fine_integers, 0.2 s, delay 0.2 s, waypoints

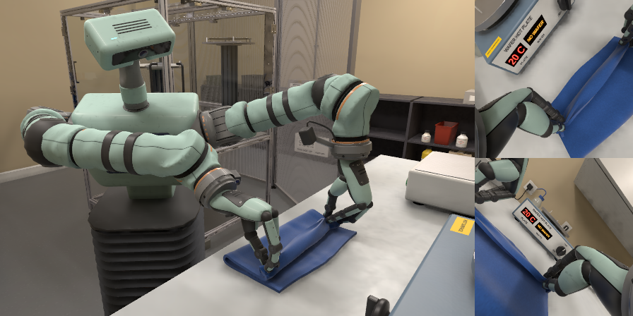R 638 290 910, 32 28 -90, 68 59 43, 0, tips 13 30 105, 19 40 105, 4 40 105. L 515 419 910, -38 -33 -86, -65 -57 50, 0, tips 12 -30 105, 18 -38 104, 4 -39 105. Camera 1035 221 1181, -96 6 -29, 6 100 0
63840,29024,90972,12048,26422,5942,0,1270,2972,10472,1856,3985,10480,420,3989,10490,51520,41896,90968,24101,-10934,-2971,0,1153,-2983,10504,1802,-3841,10426,352,-3898,10506

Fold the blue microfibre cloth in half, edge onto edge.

63937,29079,90936,12070,26456,5864,2189,1277,2103,10446,1798,5847,10568,363,5759,10562,51529,41919,90871,24095,-11070,-2928,2180,1269,-2114,10405,1763,-5839,10539,367,-5802,10545
